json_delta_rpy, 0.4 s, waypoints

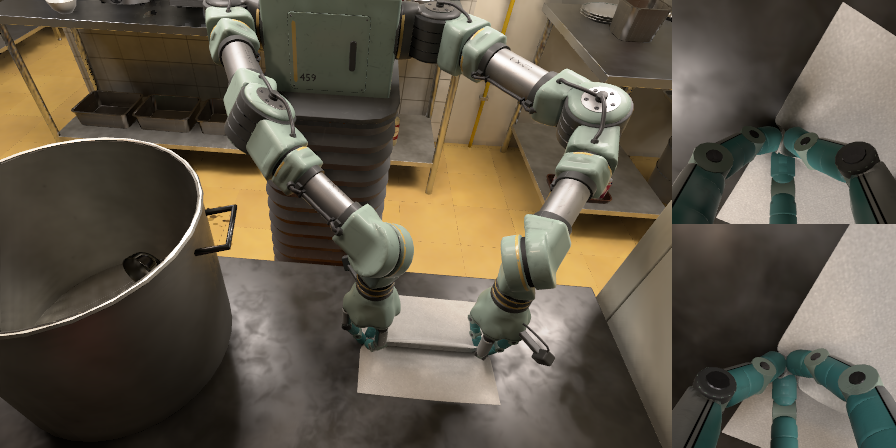R 554 122 17, 1 0 -100, -1 100 0, 2, tips 0 -7 148, 9 5 148, -8 5 148. L 554 333 17, 1 0 -100, 87 -50 0, 3, tips 0 8 148, 8 -6 148, -9 -6 148. Camera 960 82 693, -72 -4 -70, -9 100 3

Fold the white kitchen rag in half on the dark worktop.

{"right": {"position": {"x": -1.2, "y": 1.1, "z": -4.4}, "rotation": {"roll": 0.0, "pitch": 0.3, "yaw": 0.1}, "grip": 0.00, "thumb": {"thumb_x": 0.0, "thumb_y": 16.0, "thumb_z": -8.5}, "index": {"index_x": -17.1, "index_y": -10.1, "index_z": -10.0}, "middle": {"middle_x": 17.3, "middle_y": -10.2, "middle_z": -10.4}}, "left": {"position": {"x": -1.2, "y": -1.2, "z": -4.8}, "rotation": {"roll": -0.2, "pitch": 0.4, "yaw": -0.1}, "grip": 0.12, "thumb": {"thumb_x": 0.0, "thumb_y": -24.4, "thumb_z": -15.8}, "index": {"index_x": -29.4, "index_y": 17.9, "index_z": -24.6}, "middle": {"middle_x": 27.7, "middle_y": 16.9, "middle_z": -23.4}}}
